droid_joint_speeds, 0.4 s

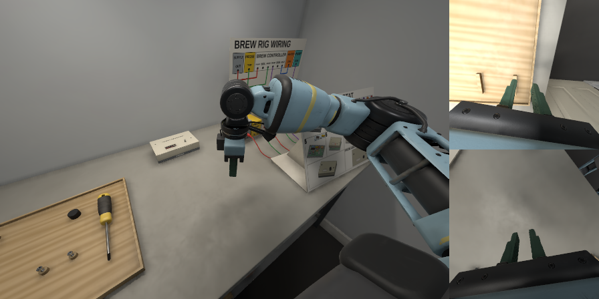R joints 129 43 -86 105 98 -97 1, 498 -199 110, 0 0 -100, -88 47 0, 22. L joints 138 69 -100 79 94 -98 9, 518 537 106, -1 1 -100, 0 100 1, 30. Torso joints 353. Base. Head -25 36. Camera 212 -37 420, 73 -34 -59, -42 -91 0

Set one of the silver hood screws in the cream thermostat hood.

[0.00, 0.00, 0.00, 0.00, 0.00, 0.00, 0.00, 0.80, 0.00, 0.00, 0.00, 0.00, 0.00, 0.00, 0.00, 0.73, 0.000, 0.000, 0.000, 0.071, 0.00, 0.00]
